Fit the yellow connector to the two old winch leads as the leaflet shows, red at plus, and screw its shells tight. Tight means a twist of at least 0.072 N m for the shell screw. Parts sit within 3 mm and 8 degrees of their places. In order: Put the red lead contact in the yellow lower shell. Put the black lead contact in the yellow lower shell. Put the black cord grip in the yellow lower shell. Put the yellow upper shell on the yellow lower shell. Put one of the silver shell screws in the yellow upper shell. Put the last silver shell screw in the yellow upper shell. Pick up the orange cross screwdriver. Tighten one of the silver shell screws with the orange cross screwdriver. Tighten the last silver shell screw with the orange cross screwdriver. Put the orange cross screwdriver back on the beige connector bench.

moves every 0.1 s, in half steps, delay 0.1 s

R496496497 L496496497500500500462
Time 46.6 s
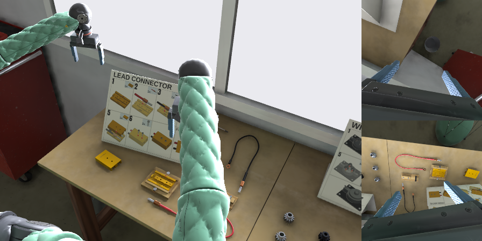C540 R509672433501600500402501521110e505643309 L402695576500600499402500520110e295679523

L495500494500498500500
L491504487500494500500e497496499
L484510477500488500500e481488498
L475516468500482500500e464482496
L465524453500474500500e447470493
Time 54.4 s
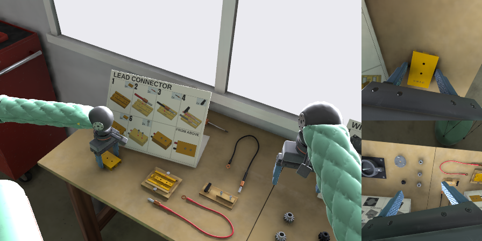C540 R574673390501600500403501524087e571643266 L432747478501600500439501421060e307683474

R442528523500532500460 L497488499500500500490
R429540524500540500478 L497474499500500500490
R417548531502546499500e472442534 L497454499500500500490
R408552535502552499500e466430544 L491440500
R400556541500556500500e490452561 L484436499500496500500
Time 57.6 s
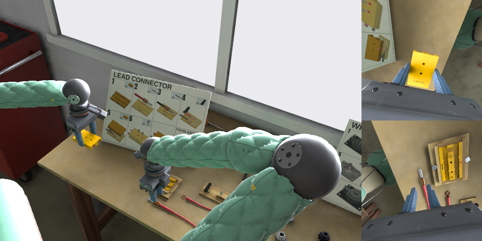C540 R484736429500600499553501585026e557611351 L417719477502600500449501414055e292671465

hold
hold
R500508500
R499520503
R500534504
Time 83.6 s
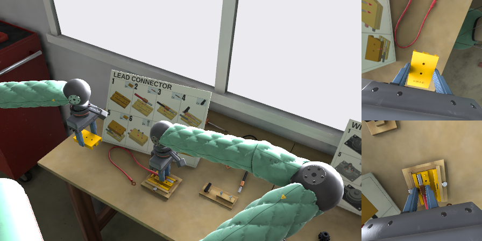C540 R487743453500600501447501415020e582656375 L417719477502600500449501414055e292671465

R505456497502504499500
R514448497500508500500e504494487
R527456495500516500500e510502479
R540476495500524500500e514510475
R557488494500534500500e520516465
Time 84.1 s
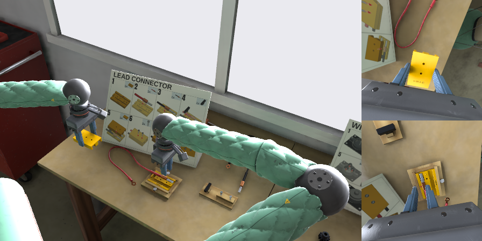C540 R490734452500600501443501418020e584654370 L417719477502600500449501414055e292671465

R572490493500542500500e525520456
R590492493500554500500e529526447
R602490493499560498500e530530440
R613490493499564498500e531534437
R619490492499568498500e530538436
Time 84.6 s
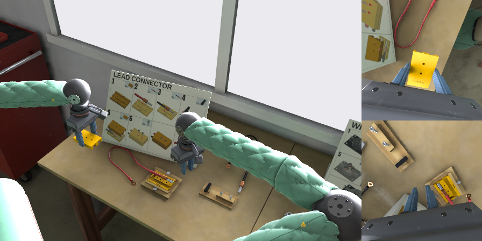C540 R507732452500600501418501443020e591660355 L417719477502600500449501414055e292671465

R627492494499572498500e528538439
R622494497499570498500e521536449
R611494498499564498500e516532461
R600494494499558498500
R584494494501550497500
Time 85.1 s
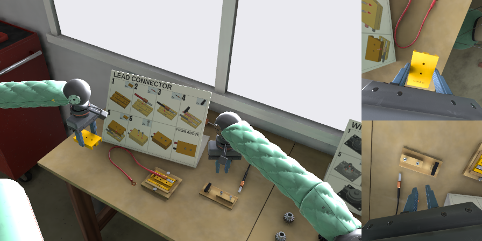C540 R541731452500600500400500506020e598670337 L417719477501600500449501414055e292671465

R568494493501540497500
R551498495501530497500
R533504495500522500500
R519516497500512500500
R508526498
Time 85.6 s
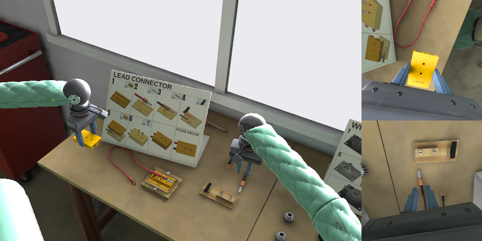C540 R557731451501600500407501537020e600676330 L417719477502600500449501414055e292671465

R503524496499502498500
R498516496
hold
hold
hold
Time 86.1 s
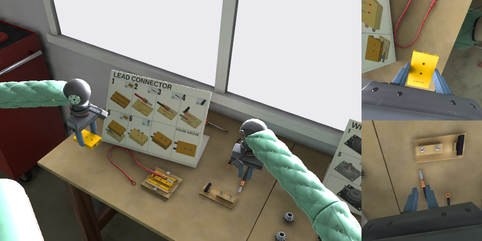C540 R559737451501600499409501541020e601677329 L417719477501600500449501414055e292671465

hold
hold
R497496499
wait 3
R496504502500500500506
R495514503e501504515
R495526503
R496534500502500499500
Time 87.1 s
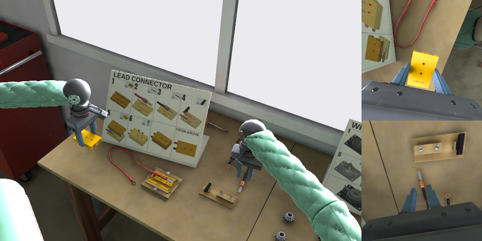C540 R559739451501600499409501541026e601677330 L417719477502600500449501414055e292671465

R498528501
R497520499
R497512499
R497510499
R497508499
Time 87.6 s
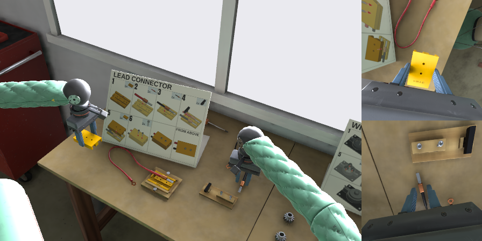C540 R559745452501600500409501541026e601679331 L417719477502600500449501414055e292671465

hold
R496498497
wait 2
R499496498
R499496498500500500474
hold
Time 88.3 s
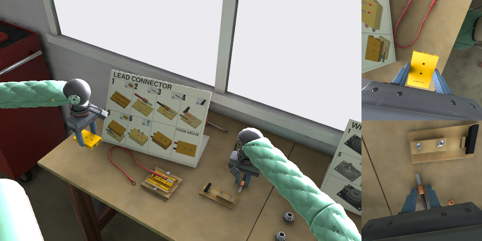C540 R558747452501600500409501541026e601680331 L417719477502600500449501414055e292671465

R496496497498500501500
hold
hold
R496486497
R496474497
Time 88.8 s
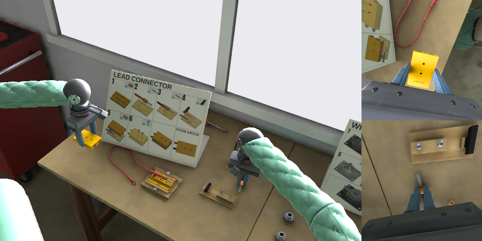C540 R558747452501600499409501541010e601679331 L417719477502600500449501414055e292671465

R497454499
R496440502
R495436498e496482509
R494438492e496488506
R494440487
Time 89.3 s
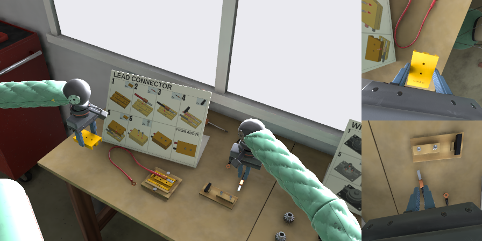C540 R558738452501600500409501541012e600676331 L417719477502600500449501414055e292671465

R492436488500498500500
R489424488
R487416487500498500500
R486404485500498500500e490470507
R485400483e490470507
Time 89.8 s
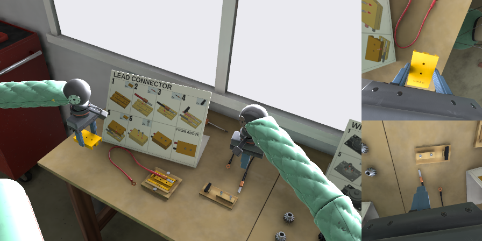C540 R556719449501600500408501540000e599672329 L417719477501600500449501414055e292671465

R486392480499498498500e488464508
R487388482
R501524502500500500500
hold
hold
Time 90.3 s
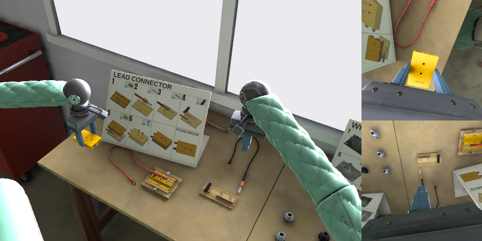C540 R554700446501600500408501539000e598666328 L417719477502600500449501414055e292671465

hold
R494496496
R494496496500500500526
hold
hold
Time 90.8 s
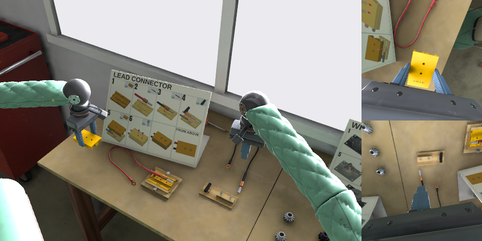C540 R554706447501600500408501539000e598668328 L417719477502600500449501414055e292671465

hold
R499498498
R500504500
R501516502e502510513
R504534503
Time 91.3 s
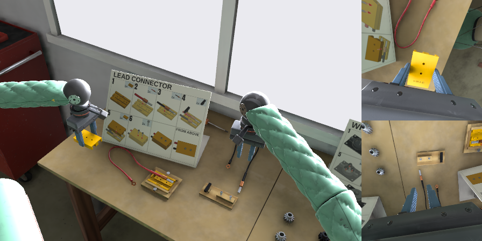C540 R555707447501600500408501539026e598668328 L417719477501600500449501414055e292671465

R504554504500502500500
R505568506
R505580506
R508584507
R509578509502500499500e505520518
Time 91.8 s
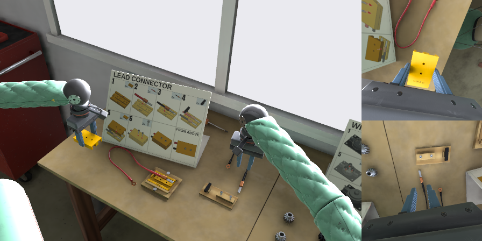C540 R557723449501600499408501540026e600674329 L417719477502600500449501414055e292671465

R506566508e505518518
R504552507e503512519
R502536504
R500528500
R496520497
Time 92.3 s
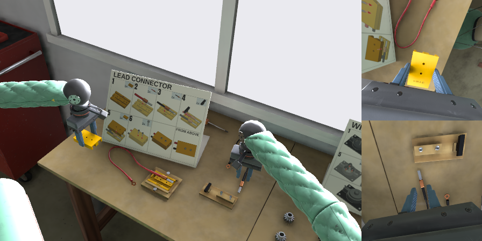C540 R559739451501600500408501540026e601678330 L417719477501600500449501414055e292671465

R496520497
R496522497
R498520496
R498512496
R496504497
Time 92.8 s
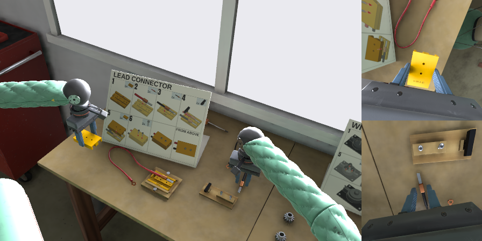C540 R558746451501600500408501540026e601680330 L417719477502600500449501414055e292671465

hold
hold
R497498499499502498474
R498498501
R498498501
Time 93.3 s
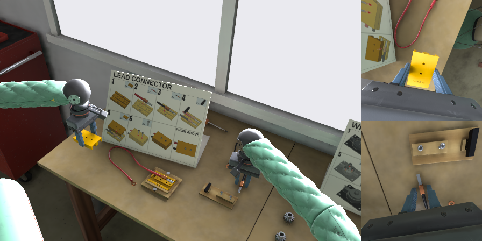C540 R558747451501600500408501540026e601680330 L417719477502600500449501414055e292671465

hold
hold
R496496497
R497488499
R497476499
R498456496
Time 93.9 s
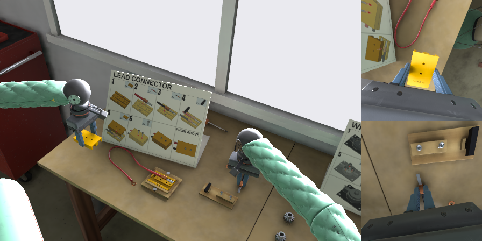C540 R558747451501600500409501541010e601679331 L417719477501600500449501414055e292671465

R497442495e497490504
R496436493
R494438492500498500500
R490434494
R489436492
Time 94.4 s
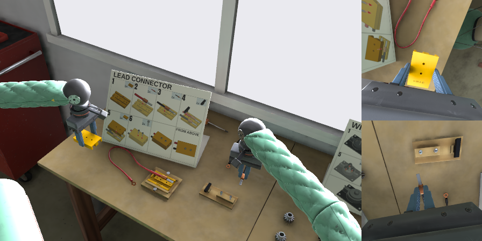C540 R558734450501600500409501540010e601677329 L417719477502600500449501414055e292671465

R488428490
R489416488500498500500e492476506
R487404484e492474506
R484396481500498500500e489468505
R483394479500498500500e487462506
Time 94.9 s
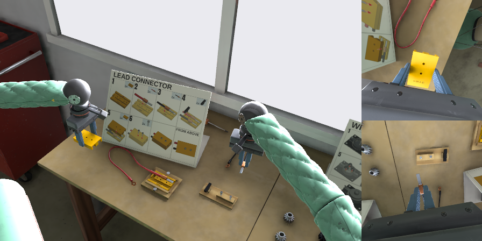C540 R555714448501600500408501539010e599672328 L417719477502600500449501414055e292671465

R484388477500496500500e486460507
R487388478e486458507
R485390479e482454509
R482388482499498498500e479448513
R478388484e477446516
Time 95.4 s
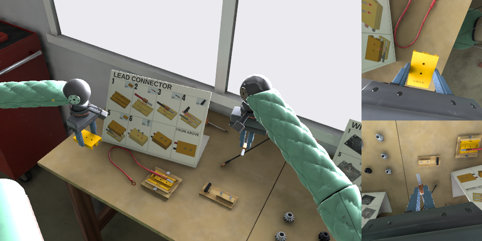C540 R552687443501600500407501537010e596663327 L417719477501600500449501414055e292671465

R477388485500498500500e470432511
R476390483500498500500e457412495
R477392480500496500500e444394481
R476394479500494500500e441398480
R470400480500488500500e441406485
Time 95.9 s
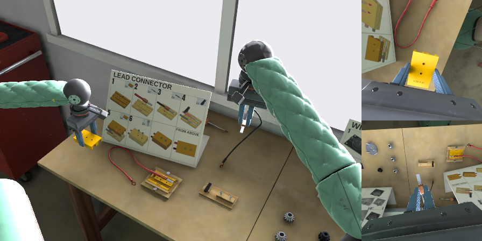C540 R547660439501600500406501535010e587644324 L417719477501600500449501414055e292671465

R462416483499480498500e452428497
R449432488501470497500e463450512
R435444490502460499500
R419458494500448500500
R406468496500440500500
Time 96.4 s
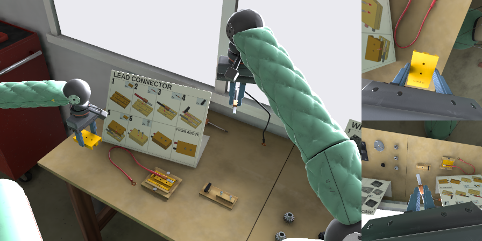C540 R536640435502600500401502514010e576627322 L417719477501600500449501414055e292671465

R393484496500432500500
R388492496501430502500
R385494495500426500500e482484554
R394492495498430501500
R404494497498436501500
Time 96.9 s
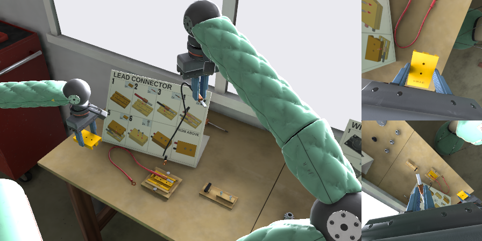C540 R510635433502600501410502456010e571621330 L417719477502600500449501414055e292671465

R418496497499446503500
R434498497501456502500
R446496496501464502500
R464496496501476502500
R476496496500486500500
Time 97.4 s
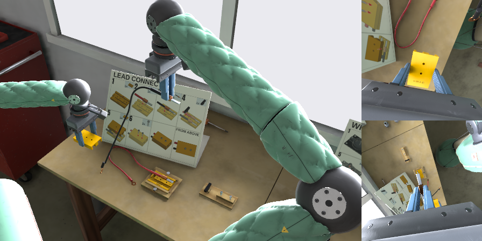C540 R491635432501600501439501420010e566617339 L417719477502600500449501414055e292671465

R487496497500494500500
hold
hold
hold
hold
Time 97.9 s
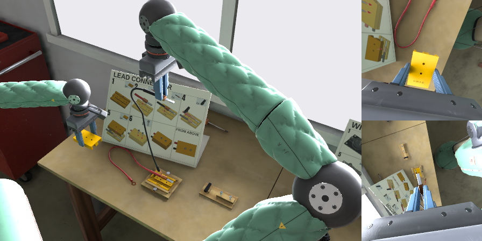C540 R488635432501600501445501417010e565616340 L417719477502600500449501414055e292671465

hold
hold
hold
hold
hold
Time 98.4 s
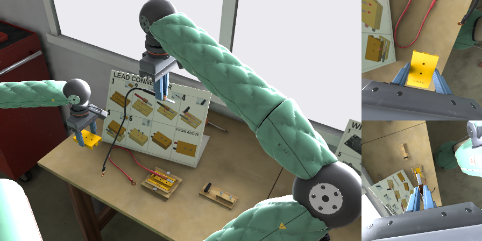C540 R488635432501600501445501417010e565616340 L417719477502600500449501414055e292671465

hold
hold
hold
hold
hold
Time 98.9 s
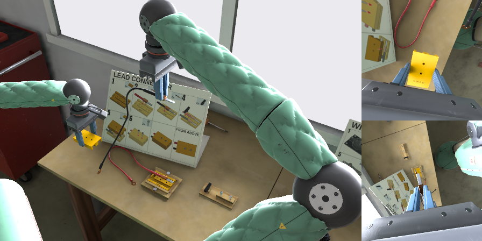C540 R488635432501600501445501417010e565616340 L417719477502600500449501414055e292671465

hold
hold
hold
hold
hold
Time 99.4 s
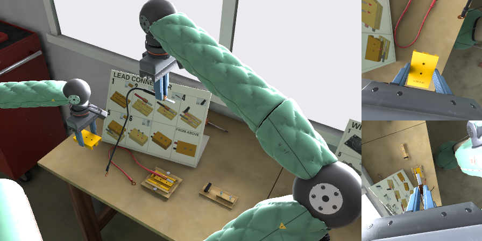C540 R488635432501600501445501417010e565616340 L417719477502600500449501414055e292671465

hold
hold
hold
hold
hold
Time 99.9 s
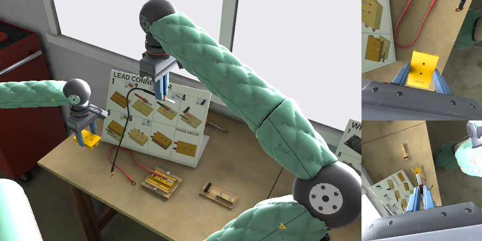C540 R488635432501600501445501417010e565616340 L417719477502600500449501414055e292671465

hold
hold
hold
hold
hold
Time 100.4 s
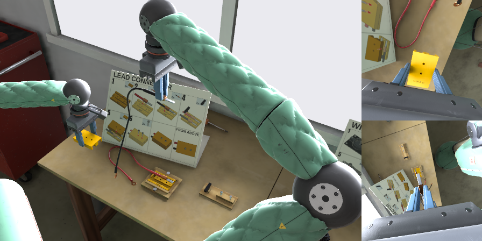C540 R488635432501600501445501417010e565616340 L417719477502600500449501414055e292671465

hold
hold
hold
hold
hold
